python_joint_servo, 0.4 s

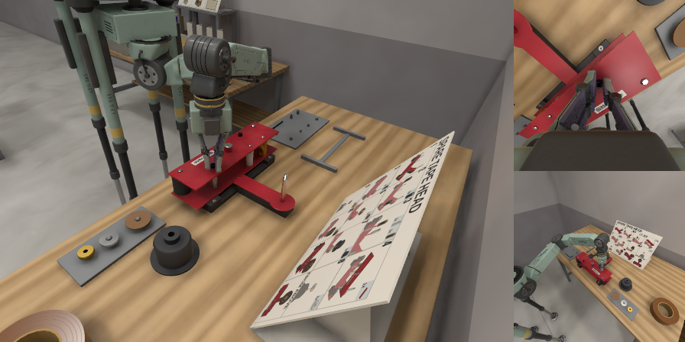R joints -36 99 71 98 77 107 146, 706 -118 107, 0 -1 -100, -52 -86 0, 10. Torso joints 571. Base. Camera 1178 -444 522, -56 56 -61, 68 73 5
arm.servo_j([-0.626, 1.735, 1.241, 1.706, 1.352, 1.865, 2.544])
arm.gripper.move(0.010)
torso.move(0.571)
base.move(0.000, 0.000, 0.000)

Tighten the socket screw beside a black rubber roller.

arm.servo_j([-0.626, 1.737, 1.240, 1.705, 1.351, 1.866, 2.545])
arm.gripper.move(0.025)
